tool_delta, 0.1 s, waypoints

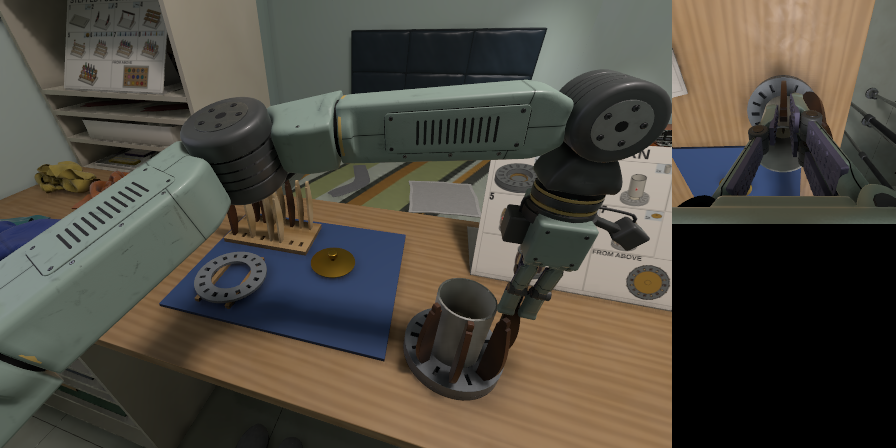R 241 328 288, 0 100 0, -31 0 -95, 13. Base. Camera 1265, -1 57 82, 100 2 0

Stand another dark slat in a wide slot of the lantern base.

R499500487 B500500500
